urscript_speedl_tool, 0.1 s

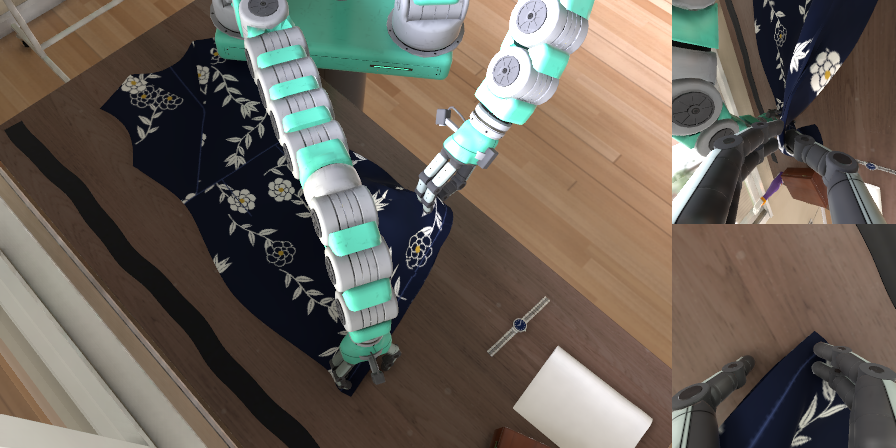R 74 1097 198, 5 96 -27, -95 -4 -31, 63, tips 0 -40 145, 12 40 147, -12 38 146. L 173 828 432, -45 79 -43, 72 60 34, 1, tips 0 8 146, 12 -6 146, -12 -12 148. Camera 1878, 1 91 42, 100 -2 0

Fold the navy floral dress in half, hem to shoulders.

speedl(in_tool([0.000, 0.016, 0.001, -0.06, -0.03, -0.02]), a=5) # right
rq_move(145) # right
set_thumb([0.000, 0.018, 0.000]) # right
set_index([0.000, -0.019, 0.000]) # right
set_middle([0.000, -0.022, 0.000]) # right
speedl(in_tool([0.000, 0.000, 0.000, 0.00, 0.00, 0.00]), a=5) # left
rq_move(255) # left
set_thumb([0.000, 0.000, 0.000]) # left
set_index([0.000, 0.000, 0.000]) # left
set_middle([0.000, 0.000, 0.000]) # left
